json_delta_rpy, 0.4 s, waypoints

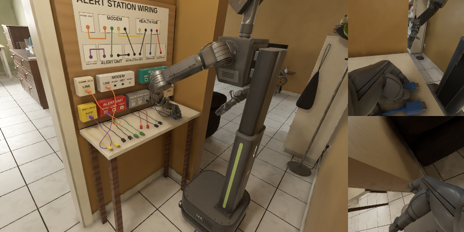R 209 -223 818, -3 94 -33, 70 -21 -68, 81, tips 13 -10 103, 18 89 104, 3 89 105, -11 90 102, -24 88 86. L 343 123 833, -66 -7 -75, -10 100 0, 6, tips 12 -27 105, 13 -53 105, 5 -36 62, -9 -33 55, -18 -33 50. Base. Camera -367 1015 1386, 58 -68 -44, -74 -67 7

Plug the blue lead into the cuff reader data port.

{"right": {"position": {"x": -0.2, "y": 0.9, "z": 0.3}, "rotation": {"roll": -0.4, "pitch": 0.2, "yaw": 0.3}}, "left": {"position": {"x": -1.5, "y": 0.3, "z": 13.7}, "grip": 0.00, "thumb": {"thumb_x": 2.1, "thumb_y": -20.2, "thumb_z": -8.0}, "index": {"index_x": 3.1, "index_y": 18.9, "index_z": -8.0}, "middle": {"middle_x": 0.0, "middle_y": 0.0, "middle_z": -3.1}, "ring": {"ring_x": 0.0, "ring_y": 0.0, "ring_z": -2.0}, "little": {"little_x": 1.0, "little_y": -1.0, "little_z": -2.0}}, "base": {"forward": 0.1, "left": -0.3, "turn_left": 0.0}}
